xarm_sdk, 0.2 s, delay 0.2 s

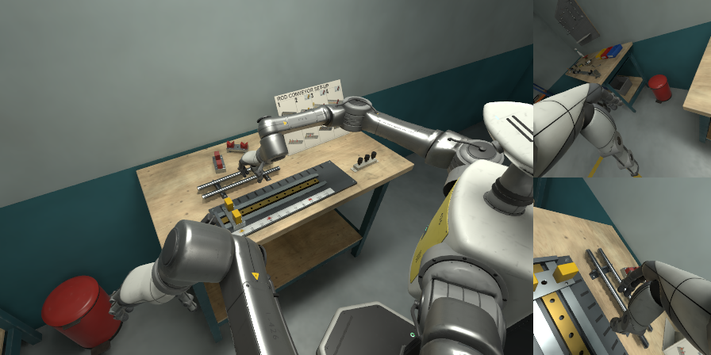R 732 -24 130, 5 -17 -98, 100 -2 5, 50, tips 13 18 134, 25 84 136, 7 84 135, -11 44 71. L 526 513 299, 0 0 -100, -82 -57 0, 104, tips 9 10 133, 25 -112 135, 7 -113 135, -11 -113 131. Base. Camera 231 570 815, 44 -61 -66, -81 -58 -1
right.set_servo_cartesian([731.5, -24.2, 129.9, 177.0, 10.0, 88.1])
right.set_gripper_position(407)
right.move_thumb(13.2, 18.1, 134.1)
right.move_index(25.4, 83.9, 135.7)
right.move_middle(7.3, 83.9, 135.3)
right.move_ring(-10.9, 43.6, 71.1)
left.set_servo_cartesian([525.7, 512.5, 298.6, -179.9, -0.1, -55.1])
left.set_gripper_position(850)
left.move_thumb(8.8, 10.0, 133.1)
left.move_index(24.9, -112.4, 134.9)
left.move_middle(6.5, -112.6, 135.3)
left.move_ring(-11.3, -113.3, 131.3)
base.move(0.0, 0.0, 0.0)

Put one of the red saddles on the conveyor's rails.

right.set_servo_cartesian([756.5, -121.5, 129.3, 178.1, 16.9, 103.7])
right.set_gripper_position(404)
right.move_thumb(13.3, 17.9, 134.1)
right.move_index(25.4, 83.9, 135.6)
right.move_middle(7.2, 83.8, 135.3)
right.move_ring(-10.9, 43.6, 71.2)
left.set_servo_cartesian([525.9, 512.4, 298.9, -179.9, 0.0, -55.1])
left.move_thumb(8.8, 9.9, 133.1)
base.move(0.0, 0.1, 0.0)
